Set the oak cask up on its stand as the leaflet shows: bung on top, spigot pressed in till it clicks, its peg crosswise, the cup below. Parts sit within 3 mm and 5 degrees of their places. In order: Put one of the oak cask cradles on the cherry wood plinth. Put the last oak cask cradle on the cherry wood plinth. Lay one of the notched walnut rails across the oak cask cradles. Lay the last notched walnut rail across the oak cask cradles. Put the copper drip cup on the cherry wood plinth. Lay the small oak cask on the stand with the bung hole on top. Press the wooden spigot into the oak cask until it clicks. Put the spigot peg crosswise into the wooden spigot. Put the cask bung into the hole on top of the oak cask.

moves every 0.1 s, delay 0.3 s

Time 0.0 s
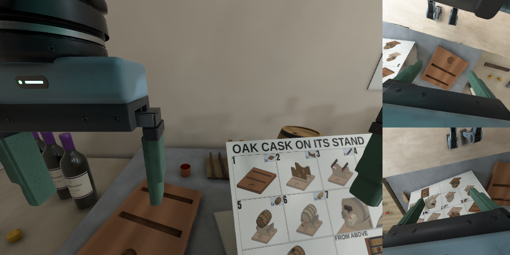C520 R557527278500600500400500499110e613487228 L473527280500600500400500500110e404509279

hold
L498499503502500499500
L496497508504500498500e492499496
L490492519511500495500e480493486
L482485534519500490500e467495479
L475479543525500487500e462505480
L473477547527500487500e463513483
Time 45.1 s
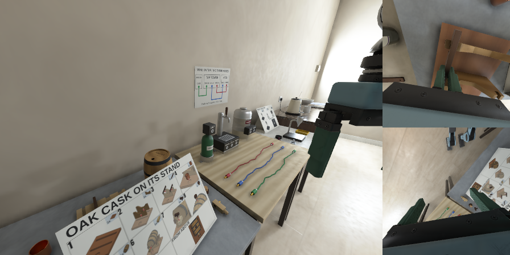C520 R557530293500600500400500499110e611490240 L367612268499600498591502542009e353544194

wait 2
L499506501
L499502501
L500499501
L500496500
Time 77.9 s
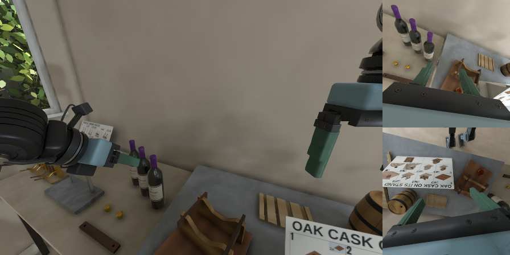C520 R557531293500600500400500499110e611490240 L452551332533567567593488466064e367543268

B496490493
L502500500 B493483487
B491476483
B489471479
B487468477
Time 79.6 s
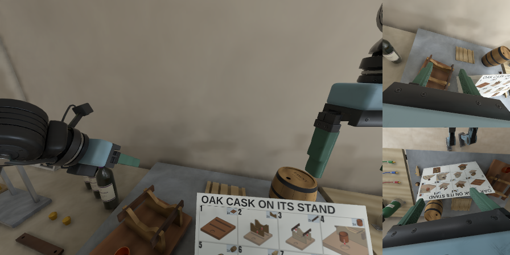C520 R557530293500600500400500499110e611490241 L452551332533567567593488466064e367543268

B494470480
B493467478
B492466477
B492466477
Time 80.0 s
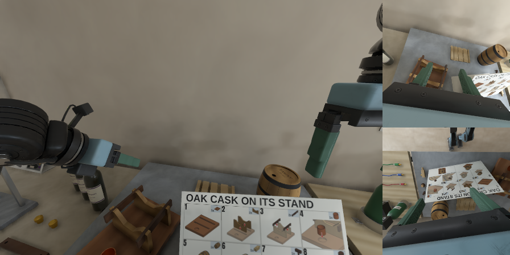C520 R557531293500600500400500499110e609490242 L452551333533567567593488466064e365543267

B493468478
B494472481
B495477484
B496482487
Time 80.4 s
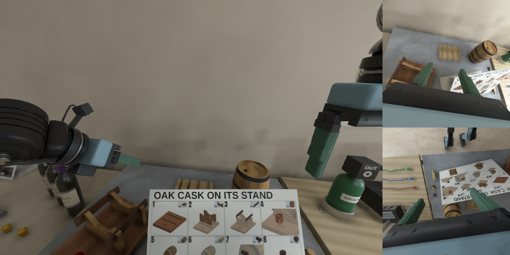C520 R557531293500600500400500499110e609490242 L452551333533567567593488466064e365543268

B498488492
B499495496
B500496497
B500491494
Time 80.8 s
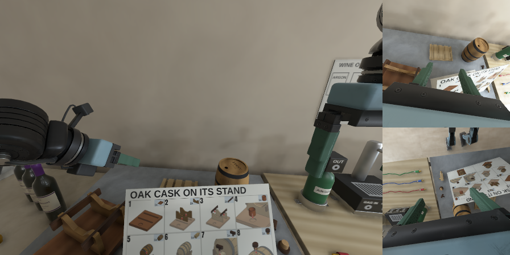C520 R557531293499600500400499499110e610490241 L452551332532567567593488466064e366543268

B499484490
B498477485
B498471481
B499467479
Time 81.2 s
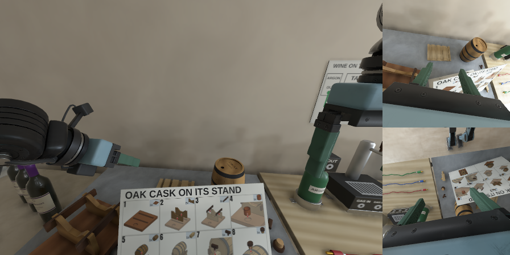C520 R557530293500600500400500499110e612490240 L452551333533567567593488466064e367543268

B499466478
B498466478
B498467478
B498470480
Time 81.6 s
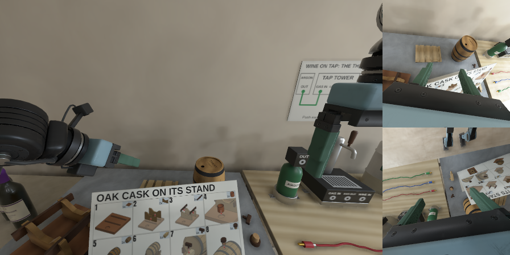C520 R557531293500600500400500499110e609490241 L452551332533567567593488466064e365543267

B498474483
B499479486
B499485490
B500491494
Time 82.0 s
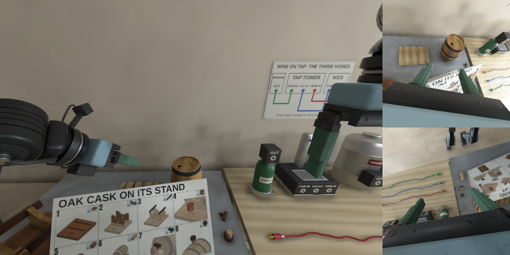C520 R557531293499600500400499499110e611490240 L452551332533567567593488466064e367543268

B500496497
B501495496
B501488492
B502480487
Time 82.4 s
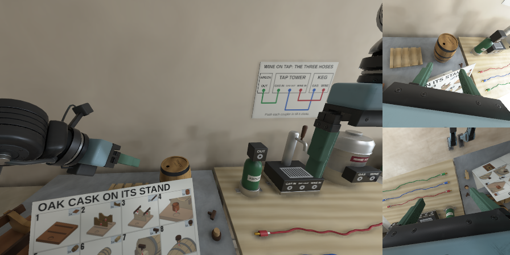C520 R557531293499600500400499499110e611490240 L452551332532567567593488466064e366543268

B503474483
B503470480
B503467477
B504466476
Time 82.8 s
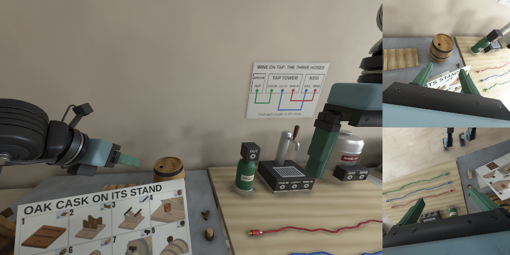C520 R557530293500600500400500499110e610490241 L452551333533567567593488466064e366543267

B504466477
B503468478
B503471480
B503475483
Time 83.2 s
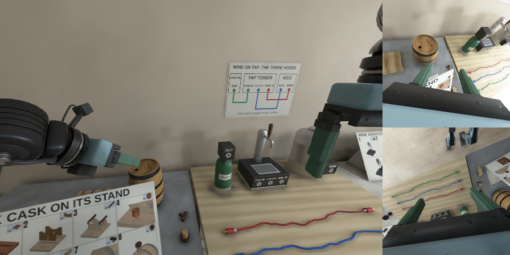C520 R557530293500600500400500499110e609490241 L452551333533567567593488466064e365543267

B502481488
B501488492
hold
hold
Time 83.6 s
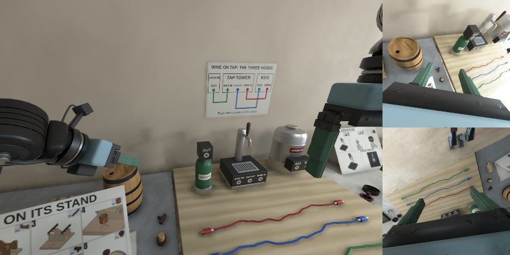C520 R557531293499600500400499499110e610490241 L452551332532567567593488466064e365543267

hold
hold
hold
hold
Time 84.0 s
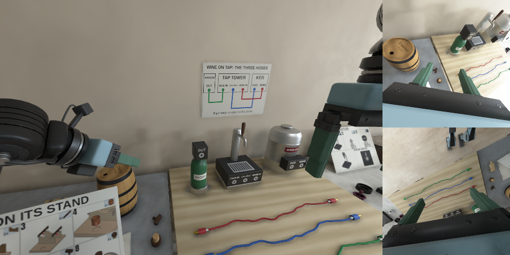C520 R557531293500600500400500499110e612490240 L452551332533567567593488466064e367543268

hold
hold
hold
hold
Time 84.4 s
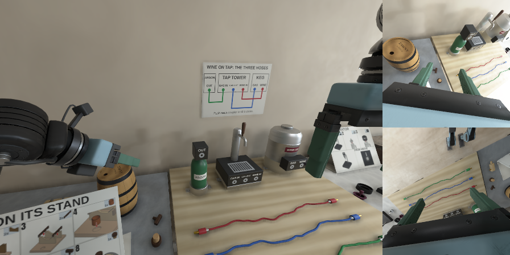C520 R557531293500600500400500499110e611490240 L452551332533567567593488466064e367543268

L497502504497498499500
L492504509494496499508
L483509520486491498500
L474513530479486496500
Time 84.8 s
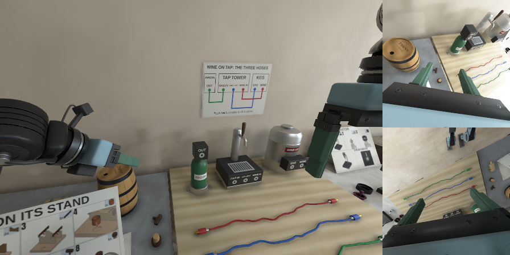C520 R557531293500600500400500499110e611490240 L452551332533567567593488466064e367543268

L468516536475481497500
L466517537474479498500
L468515537476479500500
L468514536478479501500
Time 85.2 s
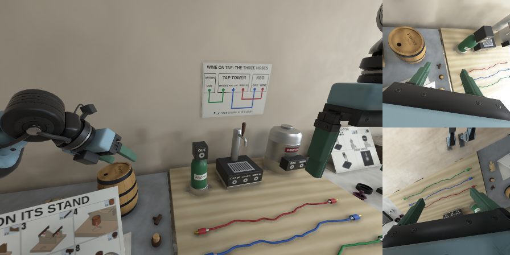C520 R557531293500600500400500499110e611490240 L443556342526581553597478487072e370543271

L471512532481480503500
L474511528484482504500
L477510526486483504500
L480510521489486504500
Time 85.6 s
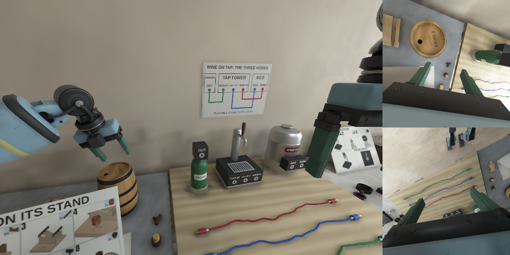C520 R557531293500600500400500499110e611490240 L430563357514595527595479525072e380541281

L484511517491489504500
L487513515493491504500
L488513515494491504500
L490514512495493504500
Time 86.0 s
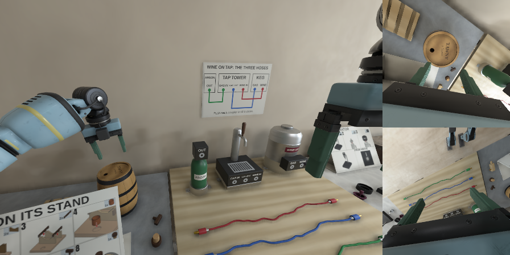C520 R557531293500600500400500499110e611490240 L421568366505600508587492548072e394537290

L495517506
L498516502500499501500
hold
L499501500
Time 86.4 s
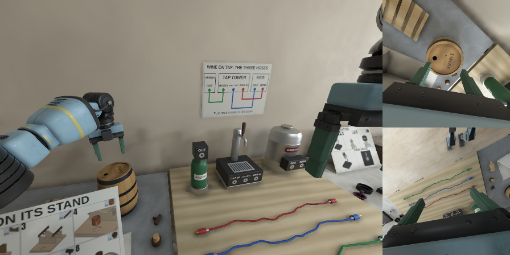C520 R557531293500600500400500499110e611490240 L416575371500600499581501558072e408536296

hold
hold
L501503499499500500500
L501506497
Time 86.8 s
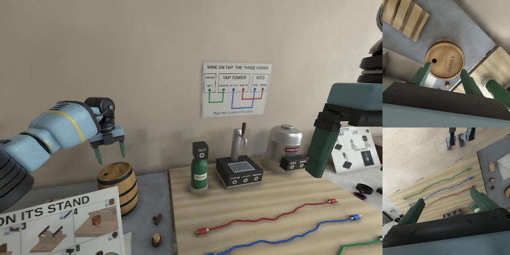C520 R557530293500600500400500499110e611490240 L416578371499600499581501558072e407538296

L502510496499500500500
L501514496
L501517497499500500500
L500517499
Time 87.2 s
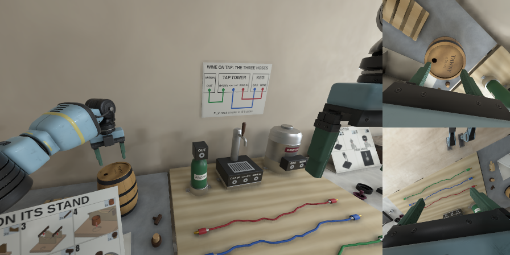C520 R557531293500600500400500499110e611490240 L416579371499600498581501558072e407539296

L501517500
L500516500
L500512500
L499507500500500500538
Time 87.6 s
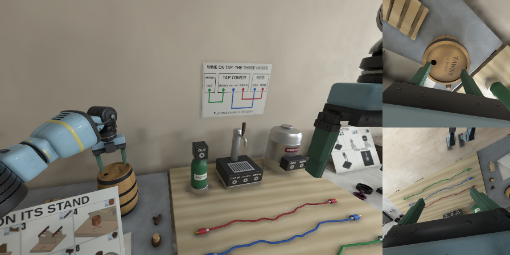C520 R557531293500600500400500499110e611490240 L417586370499600497581502558072e404543295

L500503500
hold
hold
hold
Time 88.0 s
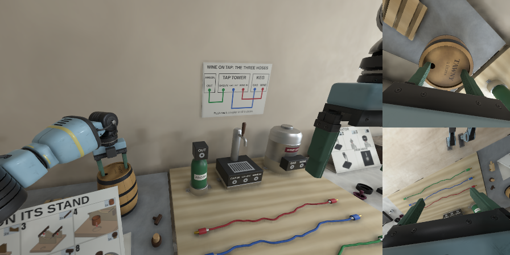C520 R557531293500600500400500499110e611490240 L417591370499600497581502558081e402546295

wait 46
L500498501
L500495501
L500490500
L500483500
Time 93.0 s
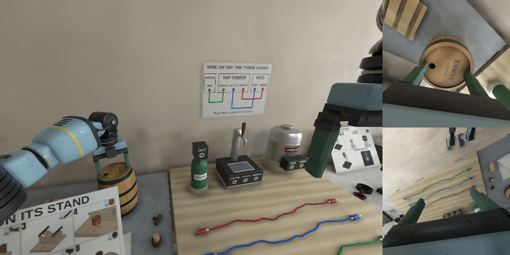C520 R557531293500600500400500499110e611490240 L417591370499600497581502558088e402546295

L500474499
L501472499
L501480499
hold
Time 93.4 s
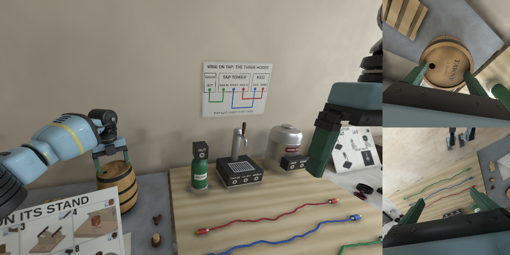C520 R557530293500600500400500499110e612490240 L417587369499600497581502558088e403544295

hold
hold
hold
hold
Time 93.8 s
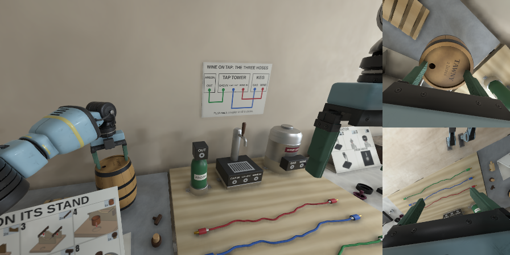C520 R557530293500600500400500499110e611490240 L417582369499600497581502558088e405541295

hold
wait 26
L496495497501499498500
L490494494503497496500
L478493487506495493500
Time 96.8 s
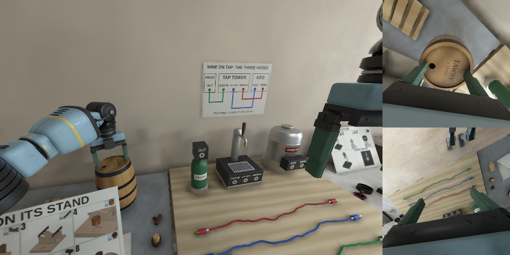C520 R557531293500600500400500499110e612490240 L417582370499600497581502558088e405541295

L469492480508493489500
L462491476510491488500
L463490476510491488500
L463491476510491488500
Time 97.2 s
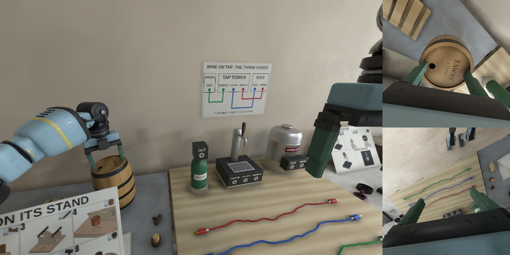C520 R557531293500600500400500499110e611490240 L412581367505600502579495561088e395543291

L464491476511492489500
L463491476512492489500
L462491476512491489500
L462491475512491490500
